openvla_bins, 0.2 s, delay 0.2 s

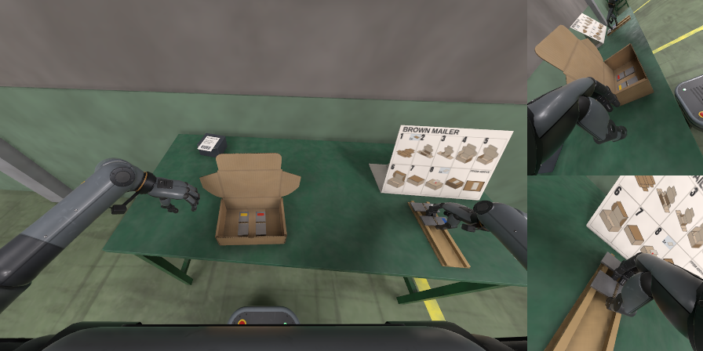R 679 182 692, 0 65 76, 8 -75 65, 35, tips 17 27 123, 26 78 124, 6 78 124, -13 40 62. L -270 110 598, 0 66 75, -96 21 -18, 40, tips 16 -18 124, 26 -75 125, 6 -75 124, -15 -75 121. Base. Head 0 49. Camera 667, 0 -66 -75

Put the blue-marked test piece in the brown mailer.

128 127 127 128 128 128 52 128 128 128 128 128 128 128 128 128 128 129 126 128 128 128 128 128 128 108 128 128 128 128 128 128 128 128 128 128 128 128 128 128 128 128 128
